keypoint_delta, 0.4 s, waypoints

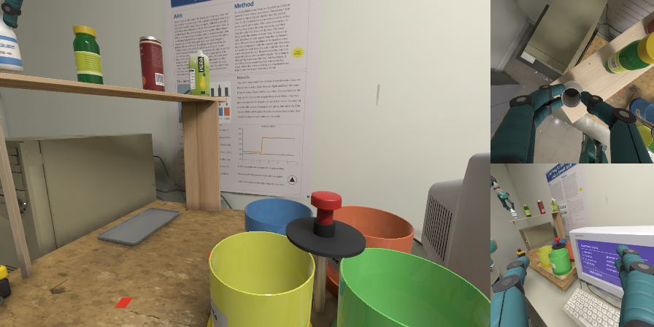R 417 -1 -79, -41 7 91, 91 13 40, 126, tips 0 -75 146, 12 74 147, -12 74 147. L -450 -191 434, -7 94 32, 98 0 19, 21, tips 0 19 145, 12 -18 146, -12 -20 147. Base. Head 33 10. Camera 302, 0 18 98, 100 0 0

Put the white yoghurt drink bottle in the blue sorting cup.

R500500500 L588500449506499493534499511t500491497i500506498m500508498 E500501
